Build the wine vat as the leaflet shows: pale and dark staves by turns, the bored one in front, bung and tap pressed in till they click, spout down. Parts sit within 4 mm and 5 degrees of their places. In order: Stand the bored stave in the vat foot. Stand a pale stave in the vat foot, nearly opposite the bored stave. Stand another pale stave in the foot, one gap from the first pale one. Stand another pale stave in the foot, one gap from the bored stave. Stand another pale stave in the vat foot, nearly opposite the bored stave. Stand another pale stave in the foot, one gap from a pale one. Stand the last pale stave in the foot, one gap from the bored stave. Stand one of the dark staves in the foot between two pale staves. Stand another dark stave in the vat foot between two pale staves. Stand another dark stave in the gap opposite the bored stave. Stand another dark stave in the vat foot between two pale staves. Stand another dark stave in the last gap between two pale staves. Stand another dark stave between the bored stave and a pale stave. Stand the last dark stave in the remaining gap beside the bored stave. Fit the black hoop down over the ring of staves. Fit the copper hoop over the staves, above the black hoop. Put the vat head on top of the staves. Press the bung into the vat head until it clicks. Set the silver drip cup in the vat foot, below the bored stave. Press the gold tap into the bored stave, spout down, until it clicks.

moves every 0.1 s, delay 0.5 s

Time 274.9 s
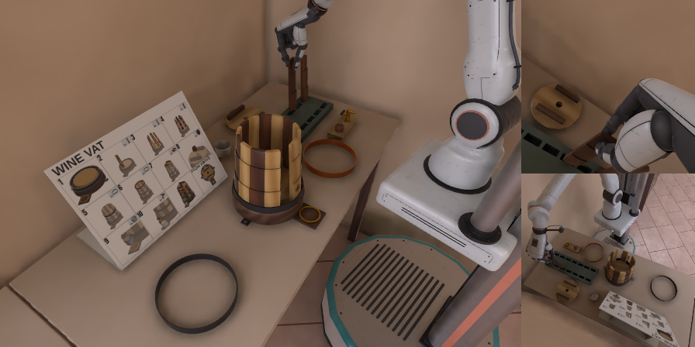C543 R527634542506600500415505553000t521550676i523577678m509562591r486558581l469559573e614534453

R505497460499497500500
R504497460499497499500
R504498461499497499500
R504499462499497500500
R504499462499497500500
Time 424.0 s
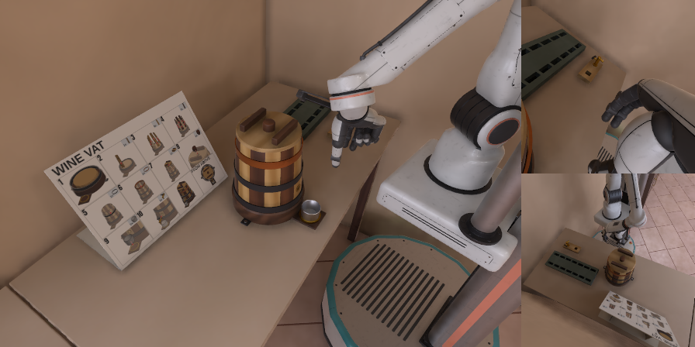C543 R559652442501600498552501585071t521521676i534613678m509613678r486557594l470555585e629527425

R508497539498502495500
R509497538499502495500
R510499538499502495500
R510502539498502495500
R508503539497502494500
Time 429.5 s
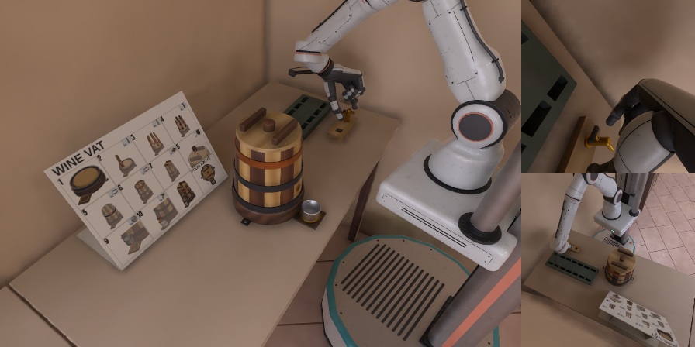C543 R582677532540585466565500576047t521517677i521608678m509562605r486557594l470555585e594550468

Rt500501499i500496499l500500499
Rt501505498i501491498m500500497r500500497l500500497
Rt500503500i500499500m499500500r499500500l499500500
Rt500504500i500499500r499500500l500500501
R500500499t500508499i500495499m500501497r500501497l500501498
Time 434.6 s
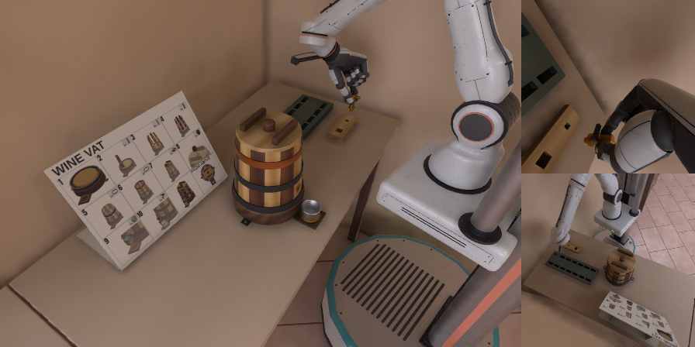C543 R582660525544582464551510585001t522551675i524582677m509564589r485560580l469560572e603539458

R498481474491483502500
R497482473491483501500
R495484473491483501500
R494486473491483501500
R493486473492483501500
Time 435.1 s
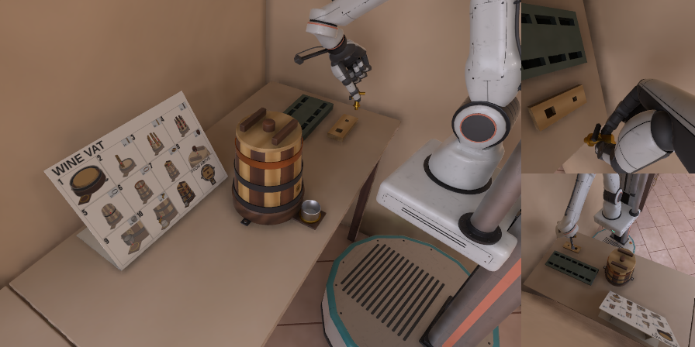C543 R581649511554577465521527594001t522551675i524582677m509564589r485560580l469560572e613532445

R493486473492483501500
R493486474492483500500
R494486473491483500500
R495487474492483500500
R495488475492483500500
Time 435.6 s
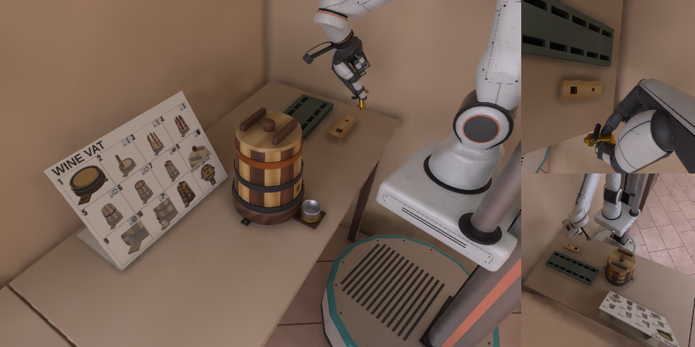C543 R579641496563573474489542590001t523551675i524582677m509564589r485560580l469560572e624528434

R495489475492483500500
R495490475492483500500
R495490475492483500500
R495489476493483499500
R495490476493483499500
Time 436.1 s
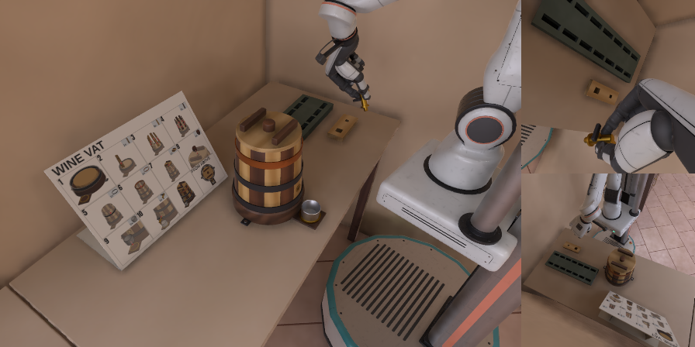C543 R575633481570570487461553575001t523551675i524582677m509564589r485560580l469560572e634527427

R495491475493483499500
R495491476493482498500
R495491476493482498500
R495493477494483498500
R496494477494483498500
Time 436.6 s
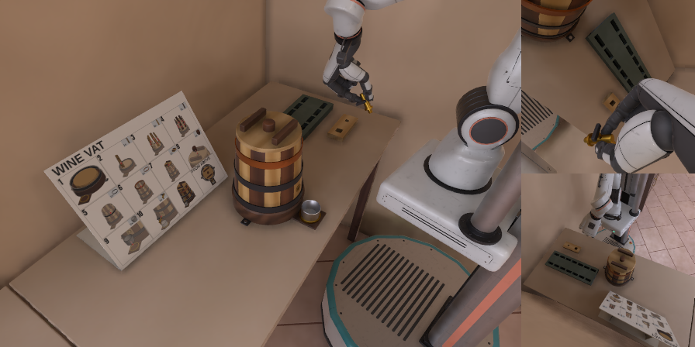C543 R572628468573569503440562550001t523551675i524582677m509564589r485560580l469560572e642527424

R496495478494483498500
R497495479495483497500
R497495479495482496500
R498496479495482496500
R498496480495483496500
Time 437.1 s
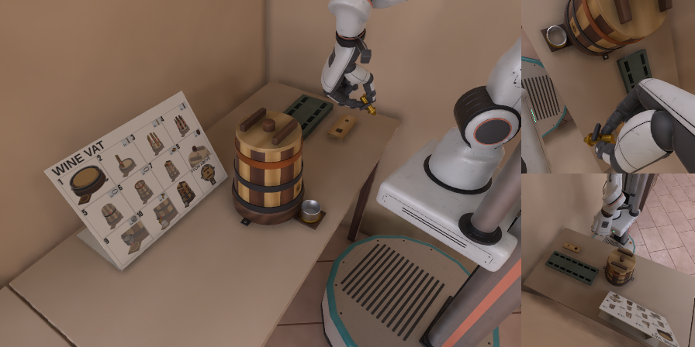C543 R570623455571567521429568520001t523551675i524582677m509564589r485560580l469560572e647528424

R498496481496483496500
R498497482496482496500
R499498482496482495500
R500499484497483495500
R500500485497482495500
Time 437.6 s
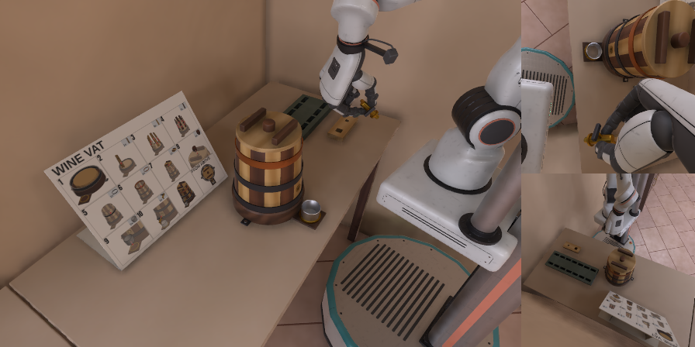C543 R568621443564566540432573489001t523551675i524582677m509564589r485560580l469560572e648528426

R500501486497482494500
R499501486498482494500
R499502487499483494500
R499504487499483494500
R498505488499482494500
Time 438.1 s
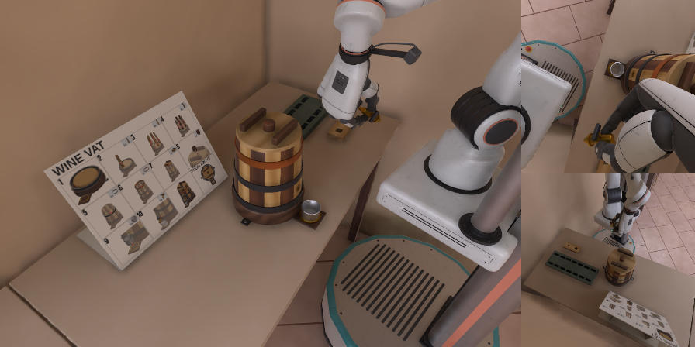C543 R567619434552563557447577463000t523551675i524582677m509564589r485560580l469560572e647528428

R498505489500482493500
R498505490500483493500
R498506491500483493500
R498507492501483493500
R497508492501483493500
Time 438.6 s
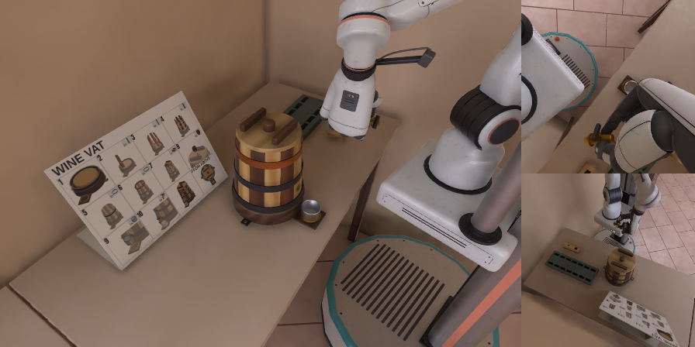C543 R566620427537560571472580447000t523551675i524582677m509564589r485560580l469560572e642527428

R497508492501483493500
R497508493502483492500
R497509494503483492500
R496510494503483493500
R497511495503483492500
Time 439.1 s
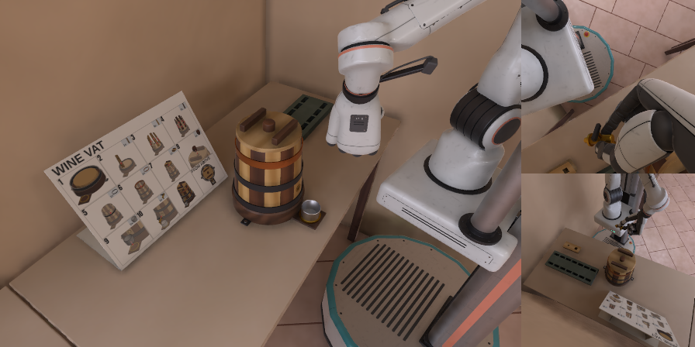C543 R564624422518555582502583444000t523551675i524582677m509564589r485560580l469560572e636527426

R497511495503483492500
R496512496503483492500
R496512497504483492500
R495512496504483491500
R495513495504483491500
